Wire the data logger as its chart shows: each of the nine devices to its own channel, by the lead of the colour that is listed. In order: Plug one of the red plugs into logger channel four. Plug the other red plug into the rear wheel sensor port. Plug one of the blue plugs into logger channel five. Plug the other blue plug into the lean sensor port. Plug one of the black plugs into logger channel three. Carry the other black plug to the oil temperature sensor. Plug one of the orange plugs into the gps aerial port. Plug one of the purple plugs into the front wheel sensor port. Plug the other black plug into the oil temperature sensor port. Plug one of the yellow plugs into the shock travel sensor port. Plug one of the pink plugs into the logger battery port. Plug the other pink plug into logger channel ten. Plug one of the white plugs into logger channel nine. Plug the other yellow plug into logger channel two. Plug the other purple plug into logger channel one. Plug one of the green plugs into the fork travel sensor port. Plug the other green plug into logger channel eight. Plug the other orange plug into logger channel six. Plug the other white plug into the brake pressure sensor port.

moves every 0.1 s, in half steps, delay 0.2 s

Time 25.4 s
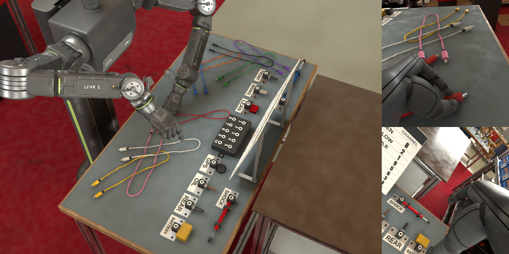C552 R479752444500600501588500453061t513489603i513589604m505537563r491534556l482532550e385691445 L463842546441581504506500600001t513472605i514453606m505463559r492466552l483467548e508764625

Li501512496m500500497r500500498l500500498
hold
Lm500500498r500500498l500500498
Lm500500498r500499498l500499498
hold
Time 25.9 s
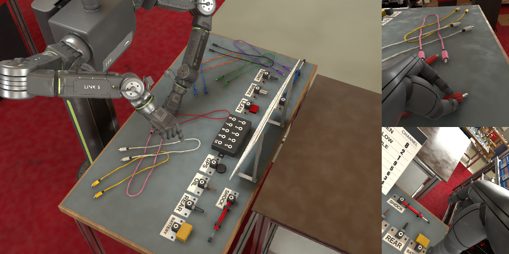C552 R479752444500600501588500453061t513489603i513589604m505537563r491534556l482532550e385691445 L463842546441581504506500600001t513471604i514452606m505463555r492467550l482467545e508764625

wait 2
Lt501494498i501507498
Lt500499500i500501500
Lt500501500i500499500
Lt500501500i500499500
Lt500502500i500498500
Lt500503500i500497500
Lt500508500i499491499m500501502r500500502l500500501
Lt500505500i499493499m500501506r500500503l500501504
